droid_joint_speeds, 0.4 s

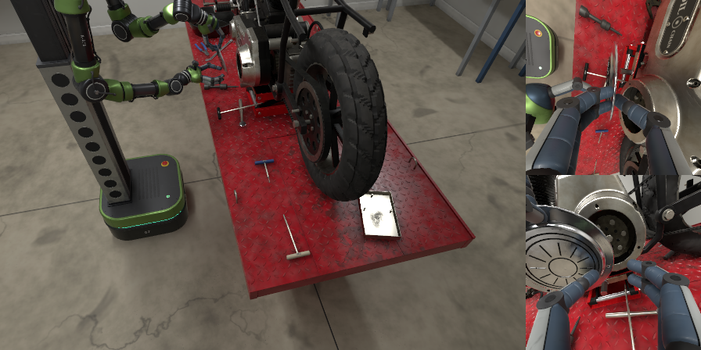R joints -25 -17 89 147 -26 -46, 524 -48 983, 100 0 -9, -2 -98 -22, 39, tips 0 -29 145, 12 27 147, -12 28 146. L joints -36 7 114 -38 -76 -144, 531 12 1083, 29 8 -95, 95 11 30, 0, tips 0 7 145, 12 -7 145, -12 -8 145. Torso joints 758. Base. Camera 351 -1468 1906, 18 63 -76, 97 -24 2

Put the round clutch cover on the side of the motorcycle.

[0.00, 0.00, 0.00, 0.00, 0.00, 0.00, 0.69, 0.000, 0.000, 0.000, 0.000, 0.000, 0.000, 0.000, 0.000, 0.000, -0.09, 0.22, -0.31, 0.04, 0.12, -0.06, 1.00, 0.000, 0.000, 0.000, 0.000, 0.000, 0.000, 0.000, 0.000, 0.000, 0.000, 0.000, 0.000, 0.000]
